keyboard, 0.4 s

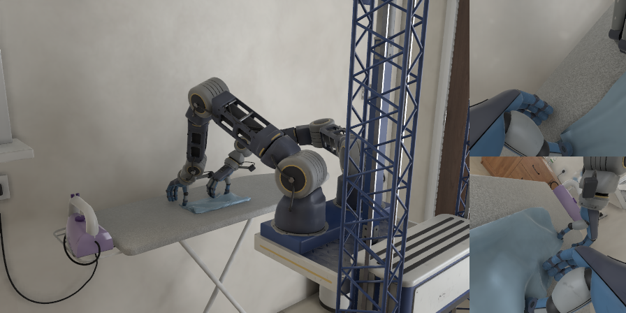R -63 603 1714, -10 99 0, -82 -8 -56, 46, tips 12 12 104, 18 70 105, 3 70 105, -11 71 103. L -216 602 1641, -7 99 7, 68 10 -73, 46, tips 12 -10 104, 17 -69 106, 3 -69 105, -10 -69 102. Camera 1498, 0 25 97, 100 0 0

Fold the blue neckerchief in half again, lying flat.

R> d6 r3 w4 z8 thumb 0 -4 0 L> x1
